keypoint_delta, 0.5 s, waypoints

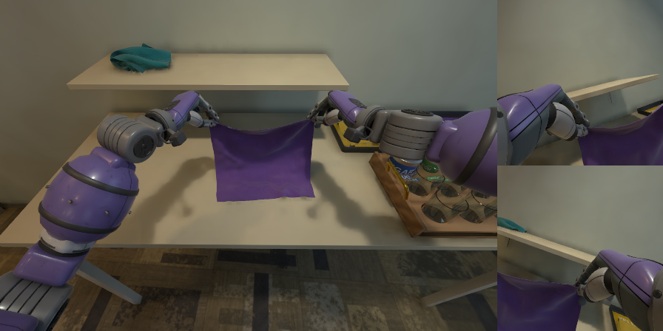R 167 296 449, -38 79 49, -4 -54 84, 0, tips 14 53 121, 22 56 127, 5 35 118, -10 43 56. L -93 297 455, 49 73 48, -5 58 -82, 0, tips 15 -40 125, 24 -49 125, 7 -48 126, -10 -43 56. Base. Head 0 46. Camera 1294, 0 72 70, 100 0 0

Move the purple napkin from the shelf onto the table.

R501568562501490519501487516t506520488i497479491m500499500r500499500 L502569562498490517499487515t501485495i498507497m498507496r500500500
